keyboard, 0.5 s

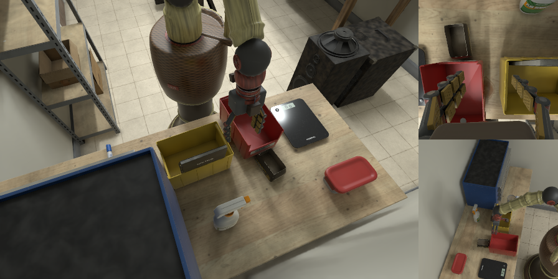R 101 623 388, 3 100 -10, -91 -2 -42, 92. Camera 807, -1 87 50, 100 1 0

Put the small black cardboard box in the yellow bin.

> d95 f44 s38 i4 q3 j1
